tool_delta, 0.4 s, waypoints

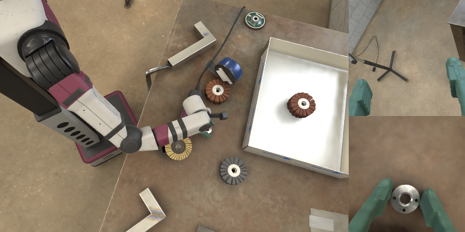R 156 975 261, 36 93 -11, -29 0 -96, 39. L -329 519 861, 49 66 57, 48 34 -81, 100. Camera 1000, 2 95 31, 100 -2 0

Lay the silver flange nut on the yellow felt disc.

R521519403496502516497 L500500500
